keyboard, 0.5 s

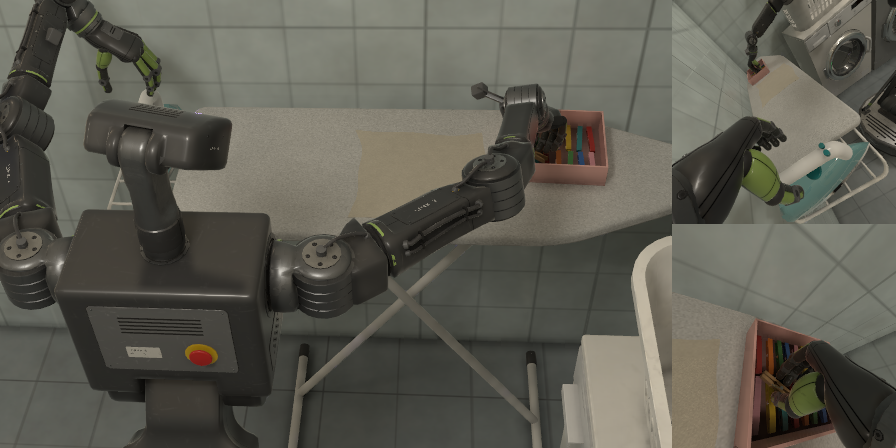R 326 1357 1510, -2 100 1, 56 0 83, 17, tips 15 29 125, 21 62 126, 4 59 125, -13 58 122, -28 57 110. L -461 1198 1550, 0 100 -4, -99 0 12, 70, tips 15 -4 124, 21 -89 126, 4 -89 125, -12 -90 121, -27 -89 109. Camera 2268, -4 72 70, 100 5 0

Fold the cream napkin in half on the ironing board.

R> z15 thumb 1 1 0 index 0 1 0 middle 0 5 0 ring 0 1 0 little 1 5 -1
